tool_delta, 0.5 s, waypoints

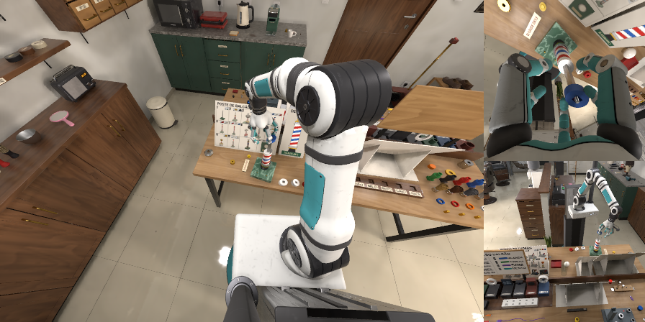R 108 600 534, 22 97 -8, 84 -23 -49, 73, tips 0 -44 147, 42 -14 146, 27 36 147, -27 36 147, -41 -13 146. Base. Camera 888, 0 84 54, 100 0 0

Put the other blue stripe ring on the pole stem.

R496484568500500500485t500500500i500500500m483496496r518497496l500500500 B500500500
